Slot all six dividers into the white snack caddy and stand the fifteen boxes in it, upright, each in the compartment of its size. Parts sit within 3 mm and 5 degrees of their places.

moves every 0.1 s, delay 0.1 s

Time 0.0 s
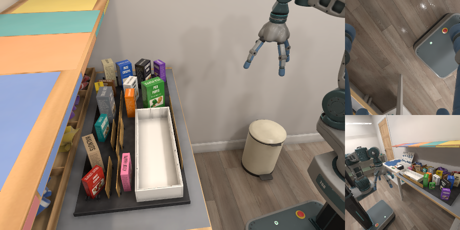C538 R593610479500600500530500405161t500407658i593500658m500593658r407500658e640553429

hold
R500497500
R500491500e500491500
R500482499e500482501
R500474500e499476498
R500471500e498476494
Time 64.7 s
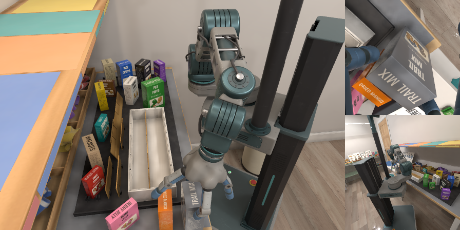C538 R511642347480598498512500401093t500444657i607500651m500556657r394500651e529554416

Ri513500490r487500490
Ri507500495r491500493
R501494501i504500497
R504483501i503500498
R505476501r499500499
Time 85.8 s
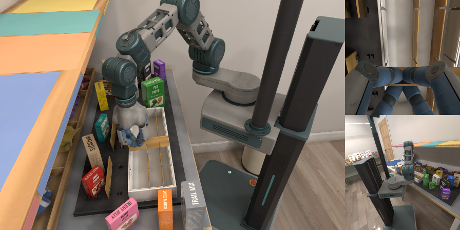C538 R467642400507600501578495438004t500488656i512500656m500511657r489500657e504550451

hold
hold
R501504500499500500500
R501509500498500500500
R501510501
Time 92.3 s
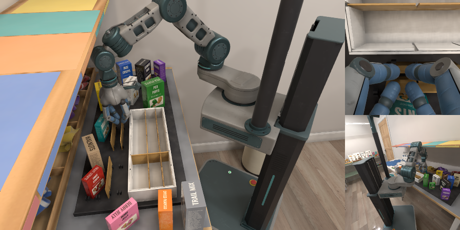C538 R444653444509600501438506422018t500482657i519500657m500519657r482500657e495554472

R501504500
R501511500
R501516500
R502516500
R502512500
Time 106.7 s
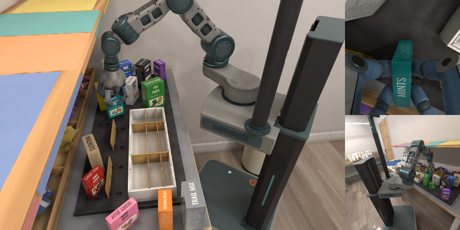C538 R434650471488599504479502402034t500474656i526500656m500527657r474500656e502550485

R500505500
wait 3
Rt500505498i490500496m500490496r510500496
Rt500500499i499500500m500501500r501500500
Rt500498500i502500500m500502500r498500500
Rt500496500i504500500m500504500r496500500
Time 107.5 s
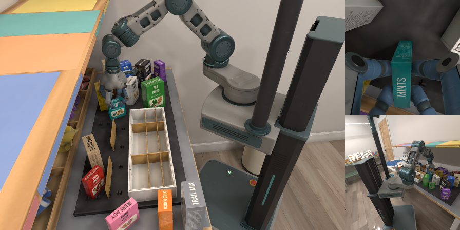C538 R434653472489599504476502403037t500472656i527500657m500528657r473500657e501551485

Rt500493501i507500500m500507500r492500500
Rt500492501i509500500m500508500r491500500
hold
Rt500498501i503500501r497500501
R501494500m500501501
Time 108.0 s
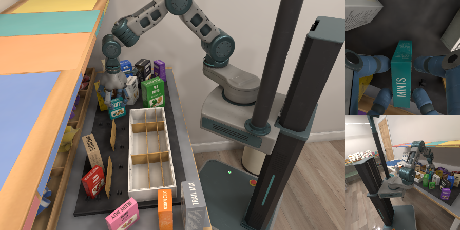C538 R434653472489599504476502403054t500464657i536500657m500536657r464500657e501551485

R502484500
R502478499
R502480499m500499500
R501486500
hold
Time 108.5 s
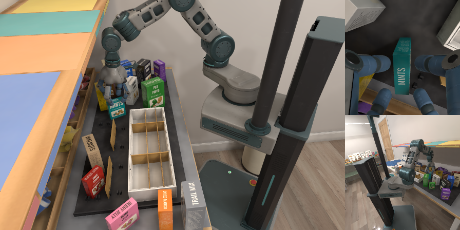C538 R435645472489599504476502403054t500464658i536500658m500537658r463500658e505548486

hold
hold
hold
R503498488499504500500t500506500i493500500m500493500r507500500
R505498474498509500500t500512500i487500500m500487500r513500500
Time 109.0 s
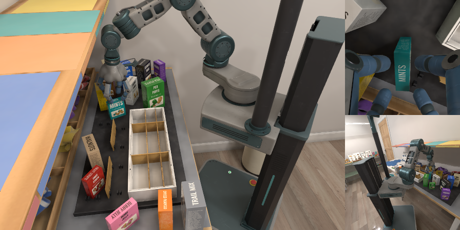C538 R435644472489599504475501403053t500464658i536500658m500536658r463500658e505548486

R505503461497514499500t500513500i487500500m500487500r513500500
R504511456496517498500t500503499i496500499m500496499r504500499
R501518457496519496500t500507497i489500496m500489496r511500496
R498521461497518494500t500503499i495500498m500495498r505500498
R497519469498515494500t500509498i488500496m500488496r512500496
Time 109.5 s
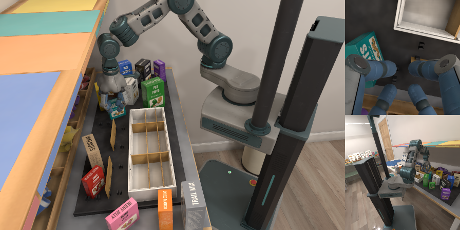C538 R437648453493600501453498412030t500475657i524500657m500524657r475500657e501550478

R497515477499512496500t500511496i485500493m500485493r515500493e485516486
R498507488499507498500t500497501i504500502m500504502r496500502
Rt500495503i507500504m500507504r493500504
R500500500
hold
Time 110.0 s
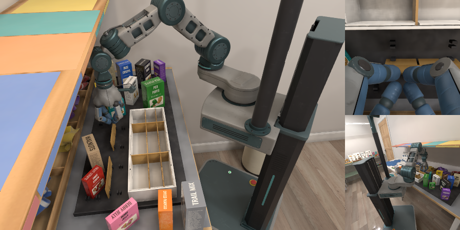C538 R436654443500600500438500422021t500479657i519500656m500519656r481500656e494556471

Rm500502501
R500504501i501500500
R500512500
R500516500
R500516500
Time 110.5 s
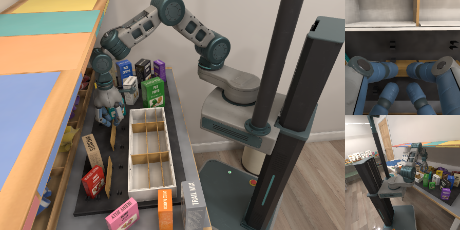C538 R436657443500600500438500422024t500478658i521500657m500521658r479500657e493557471

R500511500
R500505500
hold
hold
Rt500506500i495500500m500495500r505500500
hold
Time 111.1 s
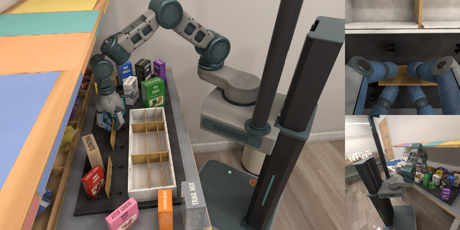C538 R436661443499600500438500422024t500478658i521500657m500521658r479500657e492558470

Rt500506500m500495500r505500500
Rt500506500i495500500m500495500r505500500
Rt500506500i495500500m500495500r505500500
Rt500506500i495500500m500495500r505500500
Rt500500499i495500500m500499500r501500500
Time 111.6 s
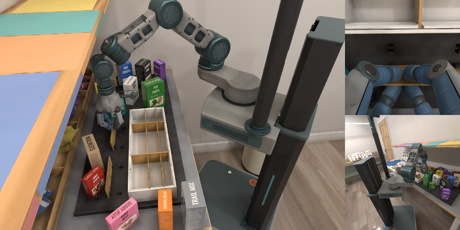C538 R436661443499600500438500422009t500487658i515500657m500515658r485500658e492558470

Rt500505497i496500498m500495497r505500497
Rt500510494i489500493m500487492r513500492
Rt500515492i482500488m500480488r521500488
Rt500516491i480500487m500479487r521500487
Rt500515492i481500489m500480488r520500488
Ri482500489
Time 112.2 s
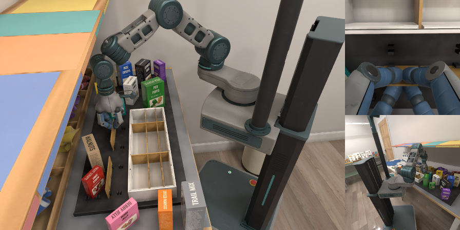C538 R436661443500600500438500422004t500489657i511500656m500512657r488500657e492558470

Rt500510495i488500494m500486493r514500493
R500497500
R500491500
R500485500500499501500i487500493r514500492
R500481500
R504478498498493502500
R510474494497484503500
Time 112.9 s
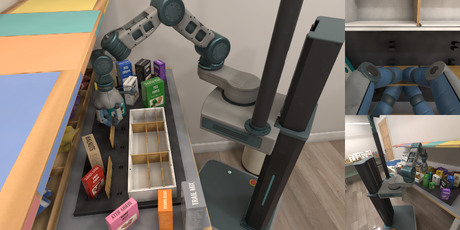C538 R436654443498600500439499421005t500489657i512500657m500512657r488500657e495554472

R517473490497476504500
R521476486497470504500t500512494i485500491m500484491r516500491
R523482484498467502500t500513493i483500490m500482489r518500489
R522488484500466500500t500514492i481500489m500480488r520500488
R522493484502466499500
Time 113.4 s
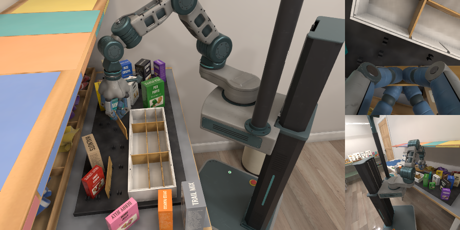C538 R446643437494600493484492402004t500489657i512500657m500512657r488500657e506547475

R521496485503466498500
R521498486503466498500
R519499486502467497500
R520500486502467497500
R520501486502466497500
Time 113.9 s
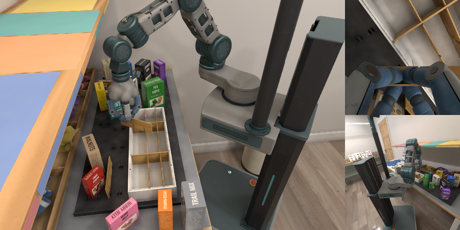C538 R457641429501600496543496410004t500489657i511500657m500512657r488500657e508546471

R519502487502469497500
R516503488502473497500
R511503492501482497500
R506501497501491498500
Rt500512494i485499491m499484491r517499490
